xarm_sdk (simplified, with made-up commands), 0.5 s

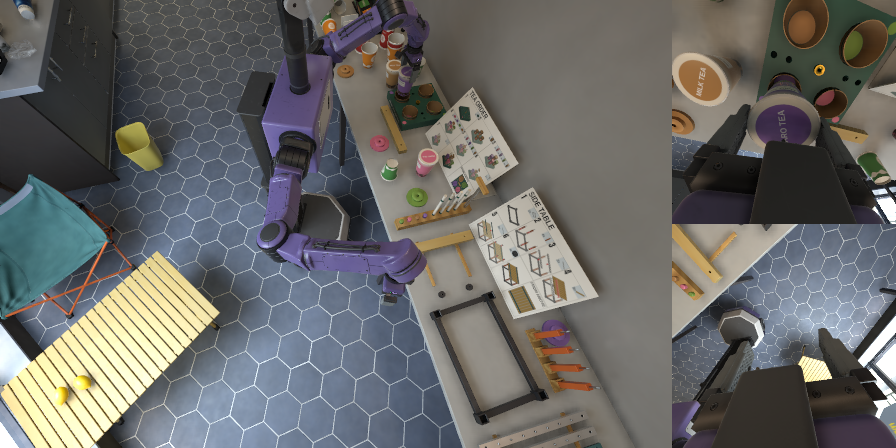R 412 -573 432, 0 0 -100, 0 -100 0, 94. L 434 535 193, 0 0 -100, 50 -87 0, 91. Base. Camera 306 -788 1264, -7 40 -91, 99 17 0
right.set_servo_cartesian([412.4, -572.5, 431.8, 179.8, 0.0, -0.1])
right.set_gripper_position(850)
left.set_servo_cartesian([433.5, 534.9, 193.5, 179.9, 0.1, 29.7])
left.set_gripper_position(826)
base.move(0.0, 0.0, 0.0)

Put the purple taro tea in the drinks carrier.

right.set_servo_cartesian([411.9, -573.1, 431.7, 179.9, 0.0, -0.1])
left.set_servo_cartesian([434.0, 534.0, 134.7, 180.0, 0.1, 30.2])
left.set_gripper_position(751)
base.move(0.1, 0.0, 0.0)
